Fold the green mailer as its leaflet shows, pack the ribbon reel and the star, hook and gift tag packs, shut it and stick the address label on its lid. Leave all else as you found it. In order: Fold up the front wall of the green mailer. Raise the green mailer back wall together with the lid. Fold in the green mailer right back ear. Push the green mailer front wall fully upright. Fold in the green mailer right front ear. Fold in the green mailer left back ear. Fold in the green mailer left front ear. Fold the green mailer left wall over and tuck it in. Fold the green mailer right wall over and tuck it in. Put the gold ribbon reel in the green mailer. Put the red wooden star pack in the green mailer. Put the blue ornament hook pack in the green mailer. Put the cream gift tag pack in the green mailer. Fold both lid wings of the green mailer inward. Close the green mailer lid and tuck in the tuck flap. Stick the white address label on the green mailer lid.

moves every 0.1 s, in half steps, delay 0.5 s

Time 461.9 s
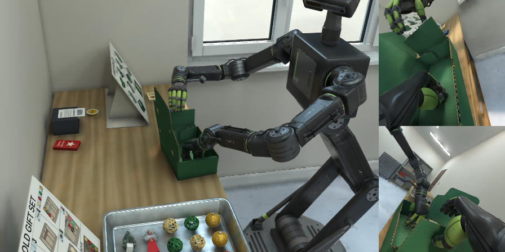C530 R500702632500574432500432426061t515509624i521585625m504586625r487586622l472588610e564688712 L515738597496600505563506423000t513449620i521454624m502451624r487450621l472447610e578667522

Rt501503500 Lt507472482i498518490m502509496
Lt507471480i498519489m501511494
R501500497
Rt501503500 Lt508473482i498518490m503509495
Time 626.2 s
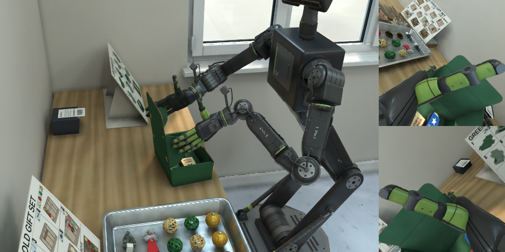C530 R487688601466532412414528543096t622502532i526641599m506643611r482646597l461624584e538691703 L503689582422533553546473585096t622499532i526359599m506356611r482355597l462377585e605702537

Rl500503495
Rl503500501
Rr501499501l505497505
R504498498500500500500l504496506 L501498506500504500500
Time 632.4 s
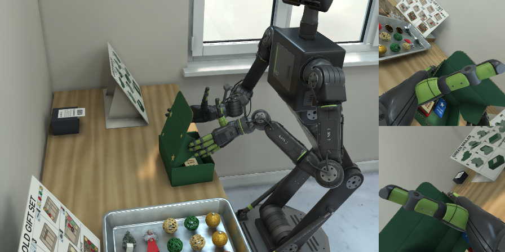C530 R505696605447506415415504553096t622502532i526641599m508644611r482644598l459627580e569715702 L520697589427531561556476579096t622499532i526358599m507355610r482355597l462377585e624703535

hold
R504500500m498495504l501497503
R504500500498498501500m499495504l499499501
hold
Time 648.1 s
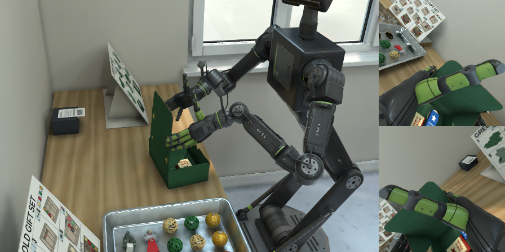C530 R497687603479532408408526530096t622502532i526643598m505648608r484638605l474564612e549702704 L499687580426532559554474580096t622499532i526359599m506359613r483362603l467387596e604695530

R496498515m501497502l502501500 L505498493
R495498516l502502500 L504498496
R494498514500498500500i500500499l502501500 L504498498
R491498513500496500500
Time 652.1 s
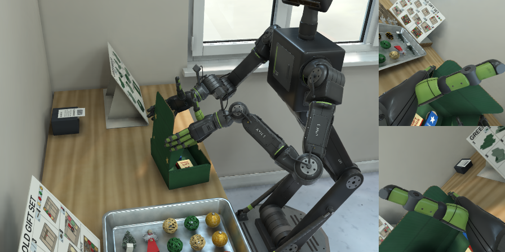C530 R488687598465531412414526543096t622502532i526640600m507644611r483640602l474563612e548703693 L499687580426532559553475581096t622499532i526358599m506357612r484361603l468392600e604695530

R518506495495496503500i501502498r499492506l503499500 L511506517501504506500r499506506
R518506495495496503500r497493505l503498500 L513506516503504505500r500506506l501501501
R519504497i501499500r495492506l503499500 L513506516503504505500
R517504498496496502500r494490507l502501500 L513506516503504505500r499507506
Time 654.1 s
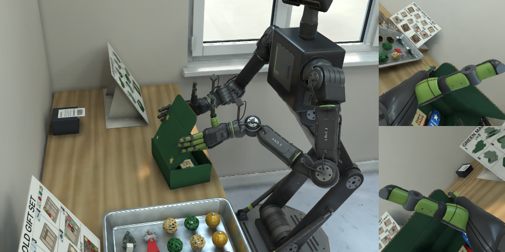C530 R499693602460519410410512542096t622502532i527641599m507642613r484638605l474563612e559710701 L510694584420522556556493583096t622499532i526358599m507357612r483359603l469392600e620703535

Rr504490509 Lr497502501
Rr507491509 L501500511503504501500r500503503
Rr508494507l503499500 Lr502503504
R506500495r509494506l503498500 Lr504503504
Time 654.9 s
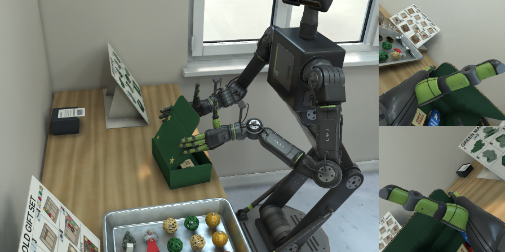C530 R501694603460517410410511542096t622502532i527641599m508643612r483639603l474564612e562712703 L511695585419520556556495583096t622499532i526358599m508356611r481359601l469392599e623705537

Rr496491507l502501500 Lr506509507
Rr493492506 Li499500500r504507506
Rr492490507 Li500499499r502506505
Rr492490507 Lr500507505
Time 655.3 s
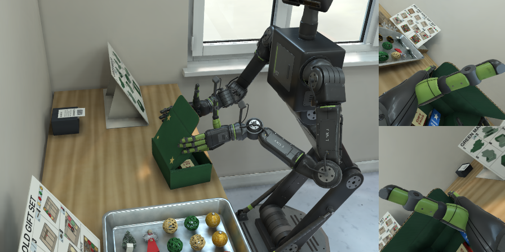C530 R501694603460517410410512542096t622502532i527641599m508643612r487639604l474563612e562712703 L511695585419520556556495583096t622499532i527359599m509356611r484359602l469392599e623705537

R510502493r494489508 L502500513r498506505
R514504493r496488508l503499500 L506502513502506504500r498507505l501500500
R517508494496494500500r499488509 L510506515r498507506
R520510495r500487510 L512508514502506504500r498507507
R520510495r502489509l502502500 L512508514r499507507
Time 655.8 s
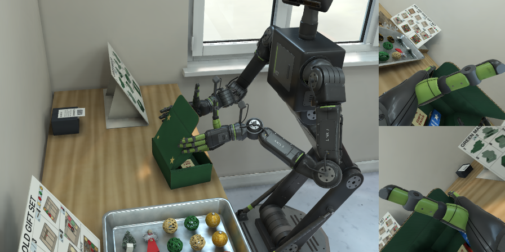C530 R500694603460517410410511542096t622502532i527641599m506642613r483638604l474564612e562712703 L511695585419520555556495583096t622499532i526359600m509357611r485360603l470392600e623705537

R519510493495494498500r502490509 L512508514r501508508
R521510494496494500500r502489509 L512508514504506503500m499504503r502508507
R520510495496496500500r501488510l502501500 L512510514502506504500r503508507e513500500
R520510495496496500500r500486511l502499500 L510510515502506504500r504508507
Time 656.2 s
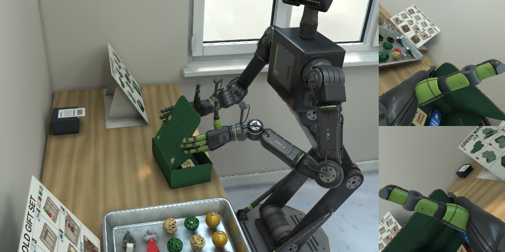C530 R501695603460517410410510542096t622502532i527641599m506642613r481638604l474563612e563712703 L512696585419519556556496583096t622499532i526359599m508357611r483360602l470392599e625705537

R518512495494494501500r498486511 L509510513r504507505l500501501
R518512495r496487510 L510510515502504504500m499503503r504505504
R518512495496494500500r494488509 L510510515502504504500r503504503
R518514495496494500500r492489508 L510510515502506504500r502505504
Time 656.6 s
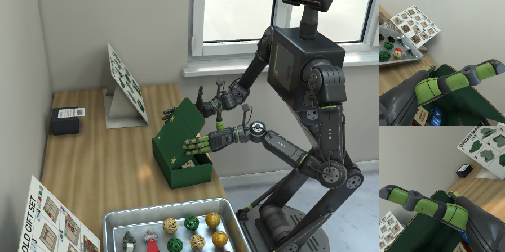C530 R504697604460516410410509542096t622502532i527641599m507643612r485639604l474564612e566713704 L515698586419518556557497582096t622499532i526359599m508356611r482360603l470391599e629706539

R518516495496494500500r492489508l503499500e511502508 L507512514502506504500m499505504r501506505
R516516496496496500500r492489507 L507512514501506506500r500507506
R515516495494496501500r495490507l503500500 L507510514r498508507e521510523
R515516495494494501500r499490507l502503500 L506510513502506504500r497509508
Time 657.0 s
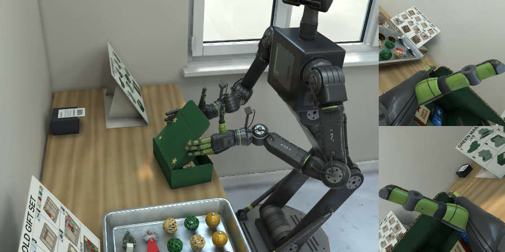C530 R506699605459513410409507542096t622502532i527641599m507642613r486639604l474563612e570715706 L517700587419517556557499582096t622499532i526359599m509357611r484360603l470391599e632707540

R514514497496494500500r504491508l502503500e527508500 L506512513500504504500m499504503r497509509e521512528
R512512496496496500500r509491508l502500500 L506512513l501502501
R511510495496496500500r512491507l502500500e526510494 L504508512m499503503r501508507
Rr513491506 L501504511503506501500r503506505l501501501
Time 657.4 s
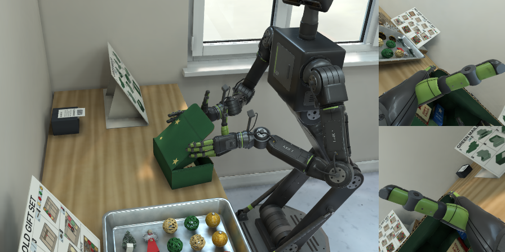C530 R508701605459512409409505542096t622502532i527641599m507642613r480638605l474562612e572715707 L519703587419515556557502582096t622499532i526359599m509357611r484360602l469391599e636708543

Rr511491506 Lr505502501
Rr507492505 Lm497503503r506499498l499502502
Rr503493505 Lr506498497
Rr499494505l503499500 Li499507508r506499498l501497498
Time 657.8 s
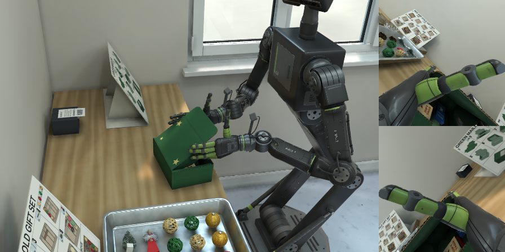C530 R510704606459509409409503541096t622502532i527641599m508643612r481637606l474564612e578717707 L521705588418514556557504582096t622499532i526359599m508358612r481361605l469392599e640710548

Rr495495504 Li498506507m497505504r503500499l500494495
Rr493495504 Li496506506r500502502l499494496
Rr493494505l502502500 Li494507507r495503504l496495496
Ri499499503 Li494507506r492505506l495495496
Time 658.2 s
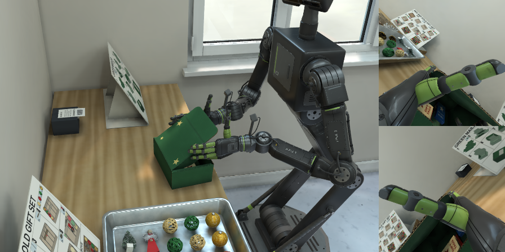C530 R510705606459509409409504541096t622502532i527641599m509643612r488637606l474564612e580718707 L521705588418513556557505582096t622499532i526359599m509356610r483361604l470392600e641711549

Ri499496506r498493505 Lr490506507l494496496
Ri499495506r502494505l502501500 Li499504504m499503503r492507507l496496495
Ri500494506r506495504l502499500 Li501503503r496507506l500495495
Ri500495505r510497503 Lm499503502r502501501l504494494
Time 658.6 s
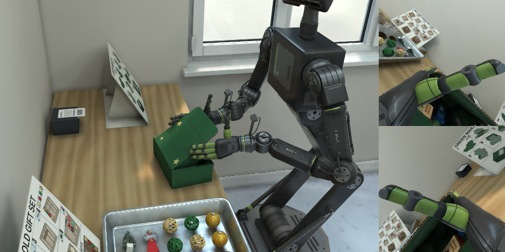C530 R510705606459509409409504541096t622502532i527641599m506645610r483638605l474562612e580718707 L521705588418513556557504582096t622499532i525361603m508357612r487359601l469389598e641710548

Ri501497502r512497502 Li501504504m499502501r508494493l504494494
Ri501500499r512498502 Lm499501500r513494493l503498498
Ri500503496r509497501 Lm498500500r513495492
Ri499506494r504496503l503499500 Li500505505r504501501
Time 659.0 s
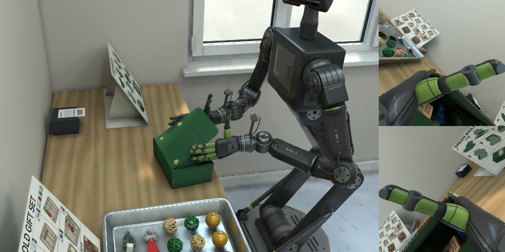C530 R510705606459508409409504542096t622502532i526641600m505643612r480636606l474565612e580718707 L521705588418513556557504582096t622499532i520364605m506358612r478361604l463384594e641710549

Ri498505495r498495504 Lr496504504
Ri497502498r494491507l503500500 Lm499501501r493505506
Ri498499501r490489509l502503500 Lm499502502
Ri499496505r489486510l502503500 L499502507r495504505
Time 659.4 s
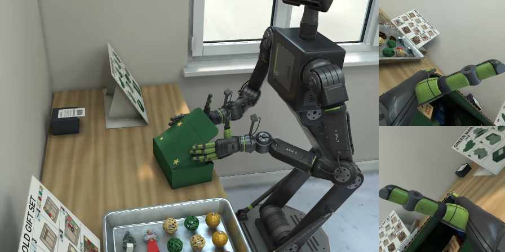C530 R510705606459509409409504541096t622502532i527638602m507644611r488638604l474563612e580718707 L521705588418513556557504582096t622499532i521363604m506359613r484357599l467378587e641710549

Ri501494508r489485511l502500500 Lr495506506
Ri503494508r495485510l502500500 L500502504i501503503r495508508
Ri504492508r503490508 L500502504r496509508
Ri505495505r511497503 L501502506r498510508
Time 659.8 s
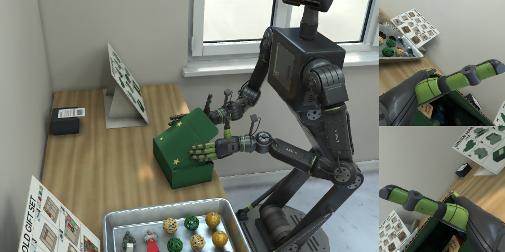C530 R510705606459509409409504541096t622502532i526645596m507645610r487640603l474561612e580718707 L521705588418513557557504582096t622499532i521364606m505358612r487358600l467379588e641710549

Ri505499500r513502499 L501502506i500503503r499507506
Ri502503495r513507495 L501502506i499505504r501504503
Ri498505493r513509491l503499500 L501500506i495505504m501500500r502503502
Ri493508490r511507491 L502500504i495505504r503502501e504500504
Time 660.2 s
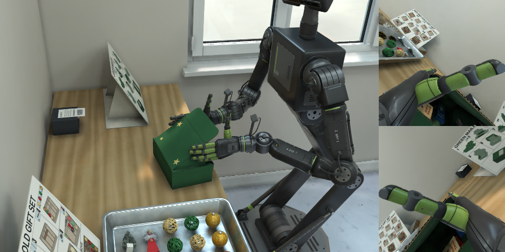C530 R510705606459509409409503542096t622502532i525642600m506642613r475632609l474564612e580718707 L521705587418513556557504582096t622499532i521365606m505359613r482360602l467379588e641710548

Ri494504496r504502496 Li496504503r503502501
R503498496i498499502r495498502l502502500 L502502504i497505504r503501500e508504512
R502498499i501497505r492495505 L504502503r503500500
Ri502497504r492495506 L504502503r501499500
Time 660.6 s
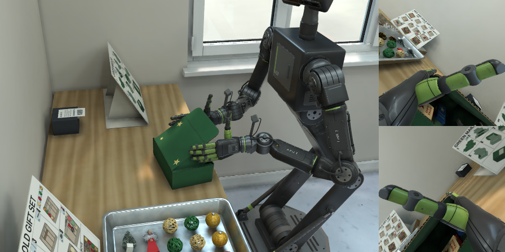C530 R511705606459509409409504541096t622502532i530638602m508643612r483634608l474564612e580718707 L521705587418513556557505582096t622499532i522366607m505359614r482361604l467379588e642710548

R503498501r493495505l502501500 L501500502i497504503r499501503
R503498501r492494507l502499500 Li497504503r497503504
R501498502r492492508 L500500500i497505503r497501501
Rr494490509 Li497505503r497499498
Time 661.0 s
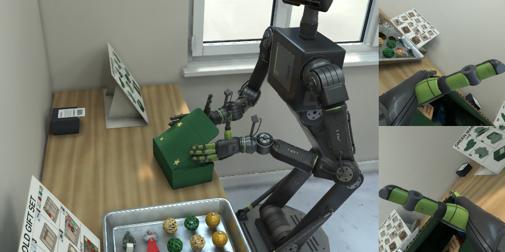C530 R511705605460508409409504540096t622502532i524645595m506645610r492642599l474562612e580718707 L522705586419513557558504581096t622499532i518370610m506359614r484361603l467379588e643710549

R499500503r499493505 L500500500i497505503r497495494
R499502503r503502497 L502500499i497505503r499497495
R499502503r508506493l503499500 Li498505503r501500500
R500500504r512506493 L503500501i498505503r502502503
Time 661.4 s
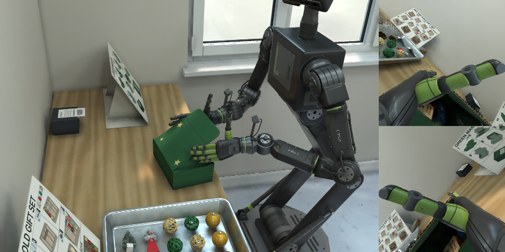C530 R511705606460508409409504540096t622502532i526641599m506642613r483639604l474564612e580717708 L522705586419513557558504581096t622499532i515373612m506359614r484361604l467379588e643710549

Rr509503496l503500500 Li498505503r502502503
R499498507r500498502l502503500 L500500500i498506503
Rr495496504l502503500 L500500500i499506503
R498498505r494497504l502500500
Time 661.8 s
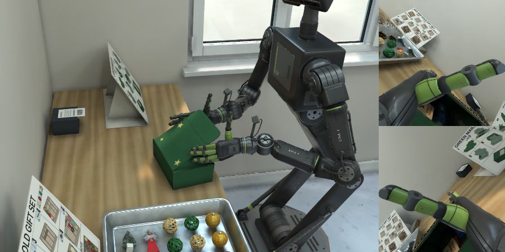C530 R510705607460508409409504540096t622502532i526641599m506640614r479636607l474563612e579717708 L522705586419513558559504581096t622499532i512378615m506359614r481358600l467379588e644710549

R498498505r497498502l502500500 L500500500i499505503
Li499505502
L501498502i499505502
L501498502i500504502
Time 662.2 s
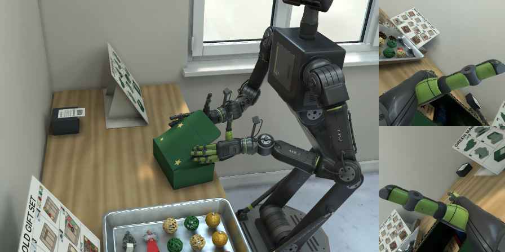C530 R510705607461508408408504539096t622502532i526641599m506640614r490641601l474563612e579717709 L522705585420513558559504581096t622499532i511384618m506359614r483360603l467379588e644709549

Li500504502
Rl503499500 Li500505502
hold
hold
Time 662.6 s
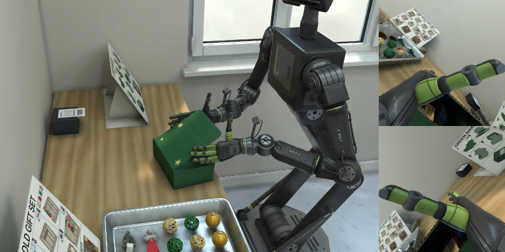C530 R510705608461508408408504539096t622502532i526641599m506640614r484637605l474564612e579717710 L522706585420513558559504581096t622499532i511390621m506359614r483360603l467379588e644709548

Rl502502500
R504498503
R511498508
R518500513l502501500
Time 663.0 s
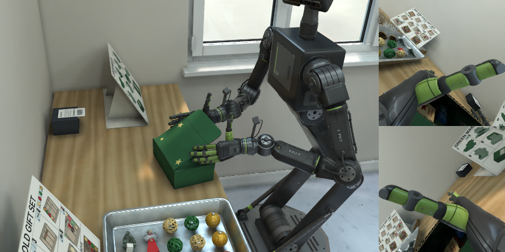C530 R510705608461508408408504539096t622502532i526641599m506640614r484637605l474564612e579717710 L522705585419513558559504581096t622499532i511393623m506359614r483360603l467379588e644709548

R528500520l502499500
R532498524e522498527
R531498531
R526498538
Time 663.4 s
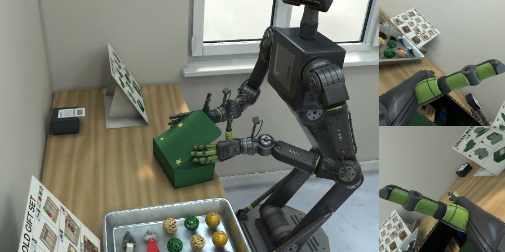C530 R510705608461508408408504539096t622502532i526641599m506640614r484637605l474563612e579717710 L522705585419513558559504581096t622499532i511395623m506359614r483360603l467379588e644709548

R514494542e531492536
R504490543l503499500
R497490544501500497500
R493490544502500495500l503500500
